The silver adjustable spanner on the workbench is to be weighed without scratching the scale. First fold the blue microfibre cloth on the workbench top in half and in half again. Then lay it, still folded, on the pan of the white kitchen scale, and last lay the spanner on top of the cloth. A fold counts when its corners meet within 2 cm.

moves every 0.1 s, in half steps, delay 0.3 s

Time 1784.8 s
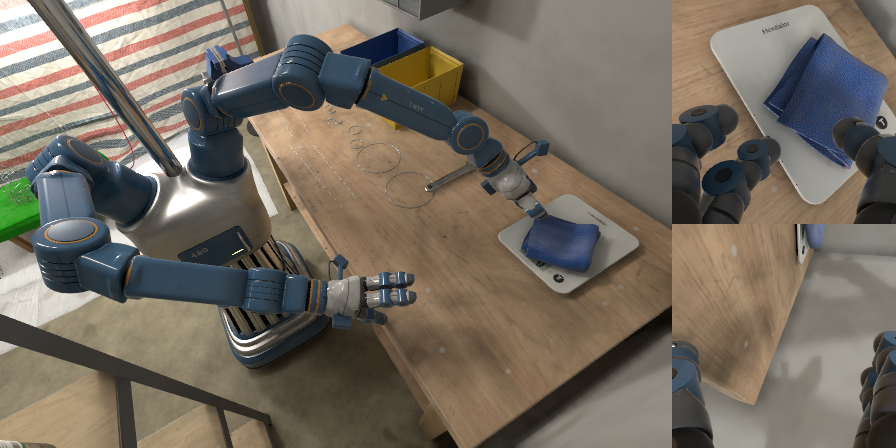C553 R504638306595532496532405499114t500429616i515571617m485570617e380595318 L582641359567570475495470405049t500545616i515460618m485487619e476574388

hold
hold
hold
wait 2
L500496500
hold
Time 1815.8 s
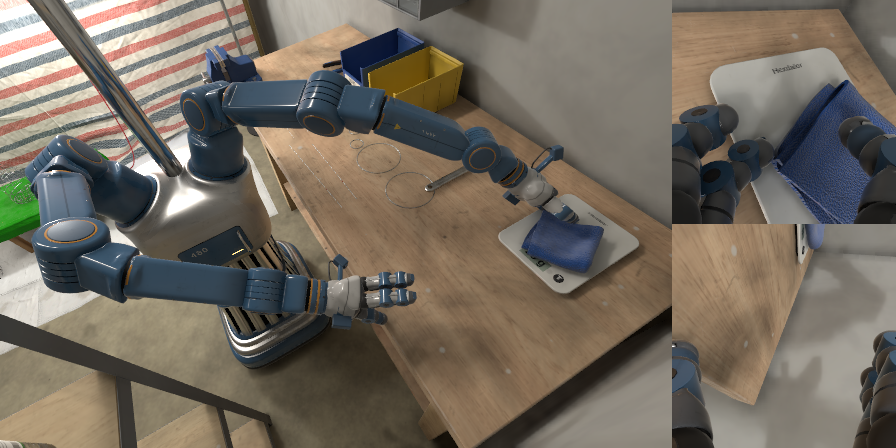C553 R504638306595532496532405499114t500429616i515571617m485570617e380595318 L595644359577560477503461408056t500550616i515460618m485482618e482589390

hold
L499498497
L498496495
L497496494
L497498494501500498500
L497498494
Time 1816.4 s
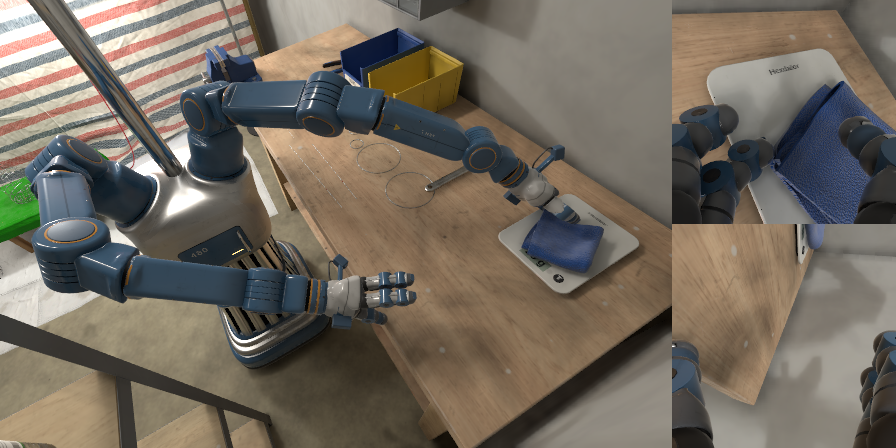C553 R504638306595532496532405499114t500429616i515571617m485570617e380595318 L595644358577560477503461408056t500550616i515460618m485482618e482589389

L497498492
L497500492
L497502494
L498502495
L498502495
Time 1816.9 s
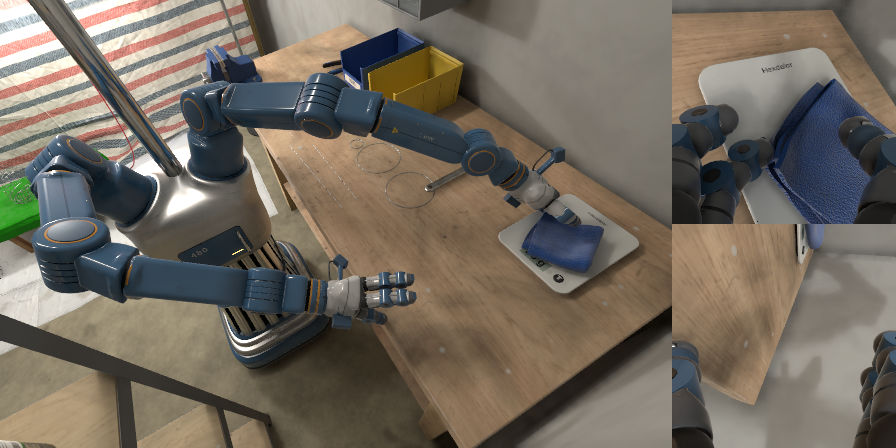C553 R504638306595532496532405499114t500429616i515571617m485570617e380595318 L595644356577559478503462408056t500550616i515460618m485481618e481589388

L497502494
L498502495
hold
L500500500
hold
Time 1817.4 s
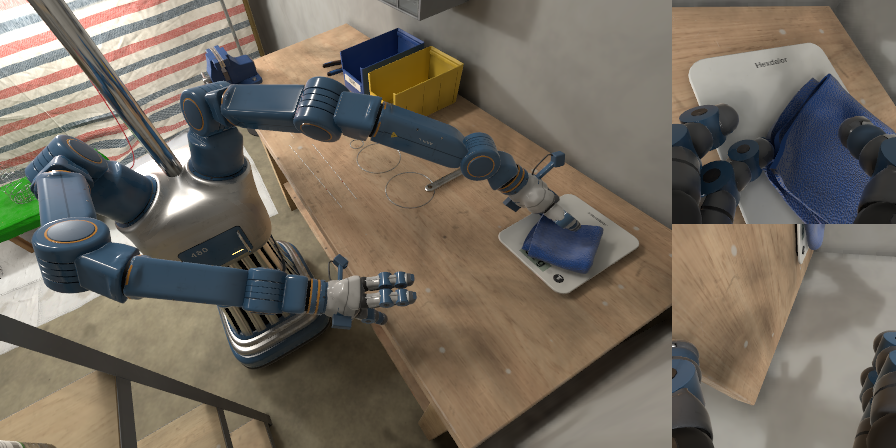C553 R504638306595532496532405499114t500429616i515571617m485570617e380595318 L594644354577559478503462408056t500550616i515460618m485481618e480591387

hold
L498496499
L498492499
L500488500
L500490500499500502500
L499490497
L499490497
